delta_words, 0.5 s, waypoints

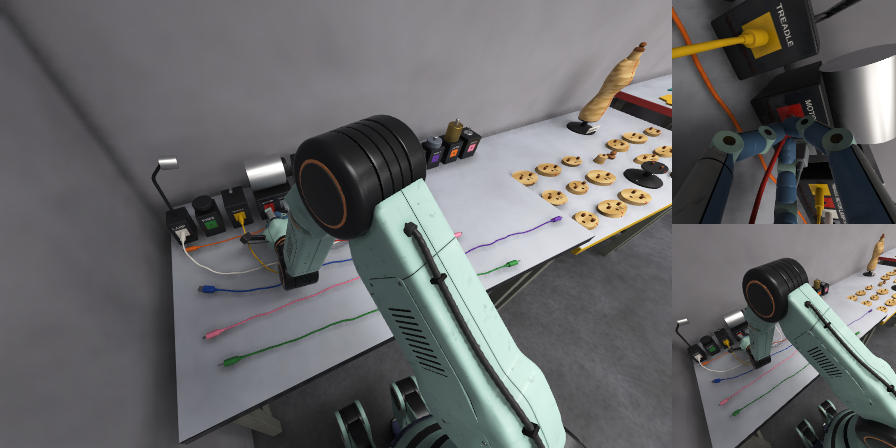R -183 548 521, -40 25 88, 63 -62 46, 3, tips 0 -7 146, 11 1 147, -8 8 146. Base. Camera 593, 0 75 67, 100 0 0

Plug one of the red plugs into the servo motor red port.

R left 2 up 5 away 7 tipaway 1 tipleft 1 close 3t500498502i494504498m505485499
